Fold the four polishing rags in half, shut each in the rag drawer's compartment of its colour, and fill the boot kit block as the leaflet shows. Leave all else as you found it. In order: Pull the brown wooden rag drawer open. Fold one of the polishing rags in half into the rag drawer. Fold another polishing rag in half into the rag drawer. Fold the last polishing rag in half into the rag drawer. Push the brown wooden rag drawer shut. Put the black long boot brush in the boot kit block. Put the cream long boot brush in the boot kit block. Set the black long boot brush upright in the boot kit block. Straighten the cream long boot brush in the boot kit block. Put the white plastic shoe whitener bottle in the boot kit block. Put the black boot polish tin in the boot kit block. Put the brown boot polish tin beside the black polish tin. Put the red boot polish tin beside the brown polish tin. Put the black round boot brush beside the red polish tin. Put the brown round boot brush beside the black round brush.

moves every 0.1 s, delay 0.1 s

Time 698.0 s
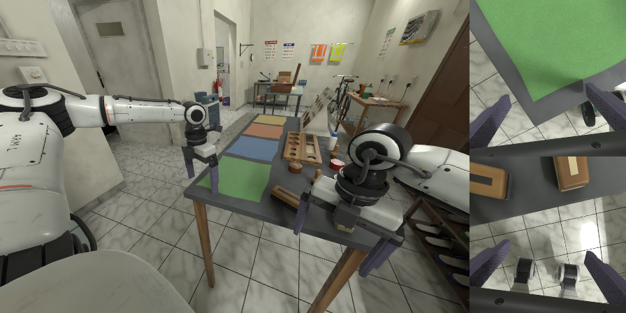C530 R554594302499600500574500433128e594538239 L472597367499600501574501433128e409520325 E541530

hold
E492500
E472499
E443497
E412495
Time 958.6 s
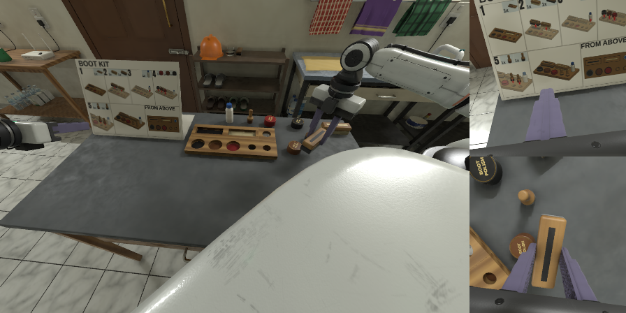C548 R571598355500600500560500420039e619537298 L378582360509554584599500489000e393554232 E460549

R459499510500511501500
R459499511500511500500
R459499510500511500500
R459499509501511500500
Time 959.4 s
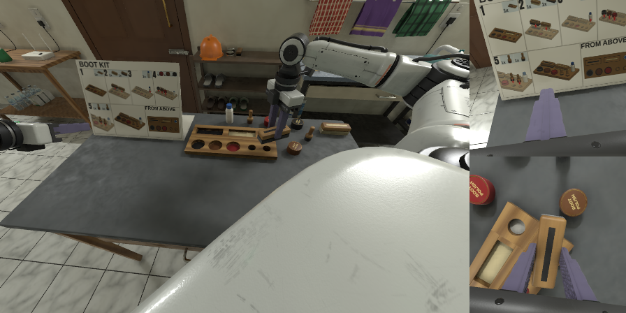C548 R534598365500600499529499404039e598535325 L378583360509554584599500489000e393555232 E460549

R459498511501510501500
R460498512500510501500
R460499513500509500500
R459499515501508500500
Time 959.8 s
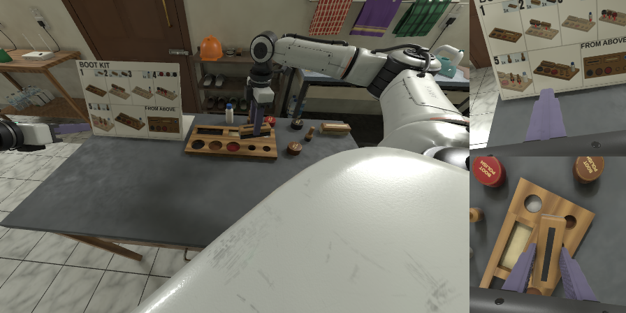C548 R517598370500600499514499401039e582534335 L378583360509554584599500489000e393555232 E460549

R460501516501508501500
R461502516501508501500e462497511
R461502516501507500500
R461501517501507500500
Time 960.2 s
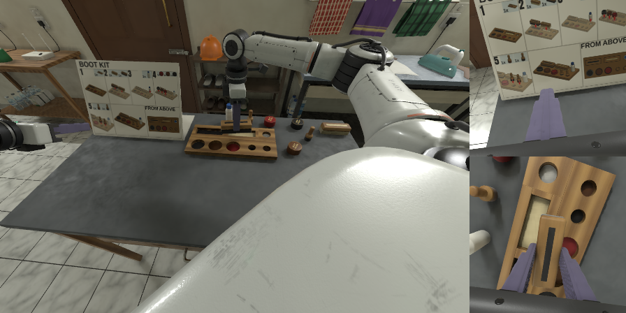C548 R499598378500600499502499400039e564533341 L378582360509554584599500489000e393554232 E460549

R462503516501507500500
R463504516501506501500
R466505515501505501500
R470507513501504500500
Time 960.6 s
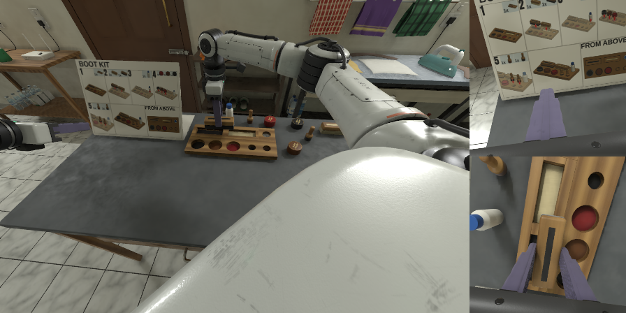C548 R483599385499600499492499400039e545534342 L378582360509554584599500489000e393554232 E460549

R476508511501503500500
R483507509501503500500
R489505506
R494504503
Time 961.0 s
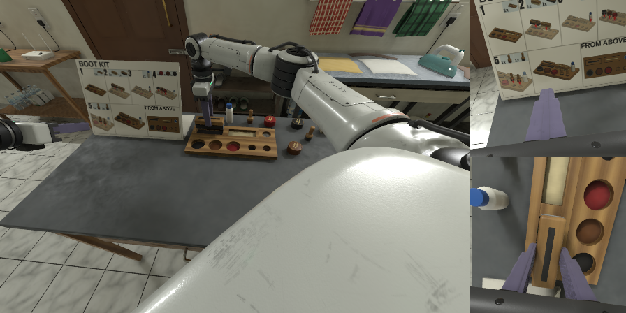C548 R475602389500600500488500401039e532535340 L378582360509554584599500489000e393554232 E460549

R497503502
hold
R500500500
hold
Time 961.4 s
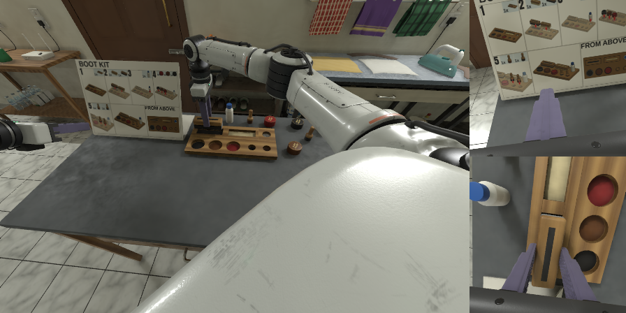C548 R474603389500600500488500401039e531536340 L378582360509554584599500489000e393554232 E460549

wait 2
R500501500
R500502500
R500503500
R500504500
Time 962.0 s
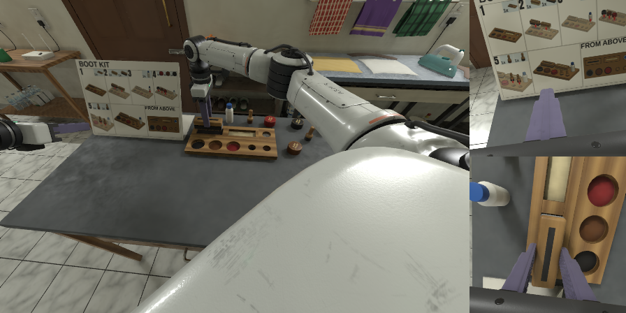C548 R474604390500600500488500401039e531536340 L378583360509554584599500489000e393554232 E460549

R500504500
R500504500
R500504500
R500504500
